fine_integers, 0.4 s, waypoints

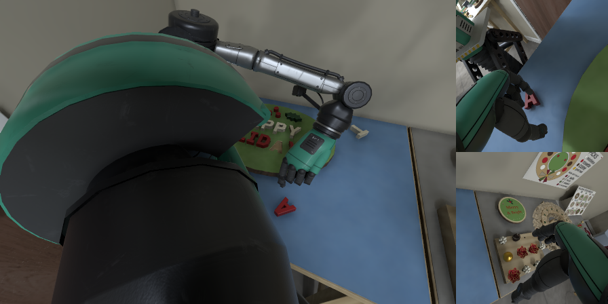R 425 67 381, 0 0 -100, 100 0 0, 96, tips 15 -12 123, 21 106 124, 4 106 125, -13 107 122, -28 104 102. L 279 303 74, 0 2 -100, 94 35 1, 39, tips 15 -10 124, 15 -83 125, 6 -43 74, -10 -41 66, -22 -39 60. Base. Head 71 47. Camera 60 75 499, 16 64 -75, 94 -33 -8
42507,6674,38081,-22199,-22219,73,9600,1494,-1196,12309,2111,10563,12425,395,10617,12531,-1255,10667,12163,-2815,10435,10223,27915,30255,7351,-17827,-25751,-237,3853,1506,-976,12447,1490,-8320,12542,634,-4338,7445,-977,-4059,6648,-2153,-3915,5978,0,0,0,12393,8216

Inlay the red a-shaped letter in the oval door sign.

42541,6677,38063,-22210,-22216,11,9600,1493,-1192,12310,2112,10562,12425,393,10616,12531,-1256,10666,12164,-2816,10434,10224,23427,24611,5351,-19566,-24582,-33,3834,1516,-1013,12450,1493,-8341,12543,636,-4339,7456,-972,-3988,6610,-2075,-3867,5917,0,18,-5,12383,8211
